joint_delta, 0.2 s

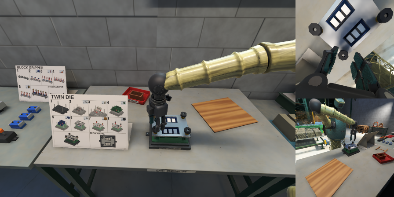R joints 121 35 63 126 -74 -70 -33, 559 -53 169, 0 -1 -100, -91 -42 0, 48. Torso joints 638. Base. Camera 137 -2 659, 79 -1 -62, -1 -100 0

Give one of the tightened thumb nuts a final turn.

R497499505499500502462503 T499
